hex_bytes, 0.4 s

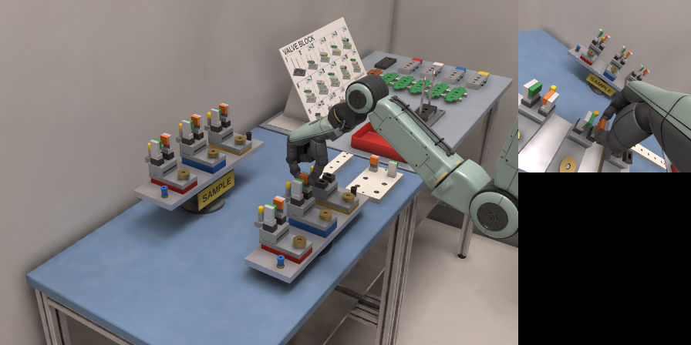R 111 736 1264, -1 100 0, -80 -1 61, 5, tips 20 40 148, 23 74 150, 8 54 76, -13 52 67. Base. Camera 1763, 0 50 87, 100 0 0

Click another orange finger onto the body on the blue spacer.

7FC7F683A800800800FFF800800800800800800800800800800800800800800800
